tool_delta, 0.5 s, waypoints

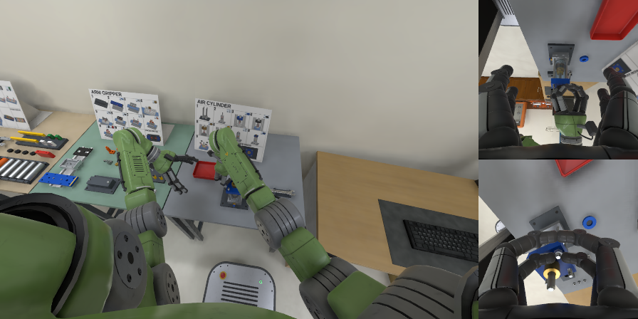R -53 689 396, 0 100 1, 56 -1 83, 0, tips 18 -6 130, 18 4 129, -18 11 131, -18 -12 131. L -216 638 378, 64 76 -10, 15 0 99, 126, tips 18 74 147, 18 -74 147, -18 -74 147, -18 74 147. Base. Camera 839, 0 81 59, 100 0 0

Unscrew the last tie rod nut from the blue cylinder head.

R500500500500500501515t500491501i500511501m500505499r500497499 L500500499500500501500 B500500500
